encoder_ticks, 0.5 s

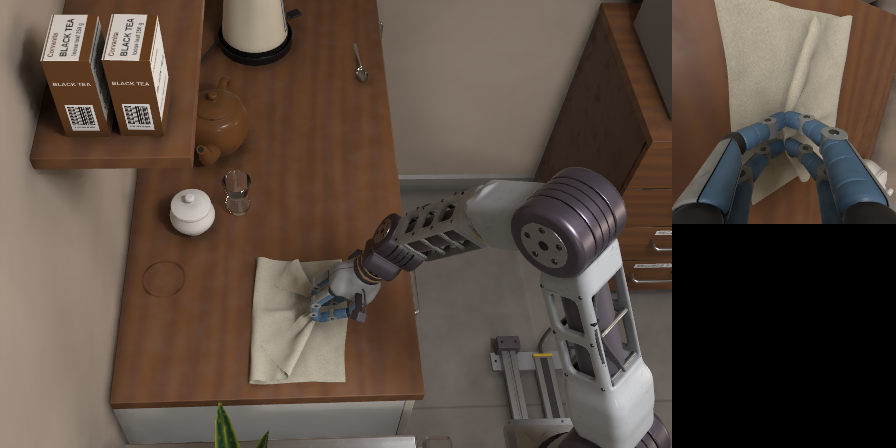R joints 48 24 123 64 23 -104, 718 -334 915, 50 -2 -87, 87 -2 50, 0, tips 18 -3 146, 18 6 147, -18 7 148, -18 -6 148. Torso joints 378. Camera 781 403 2211, -6 -58 -81, -100 5 4
2591,2324,3451,2778,2315,862,0,18,-3,146,18,6,147,-18,7,148,-18,-6,148,378

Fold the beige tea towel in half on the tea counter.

2599,2318,3461,2786,2316,846,0,18,26,126,18,-37,114,-18,-39,113,-18,36,114,378
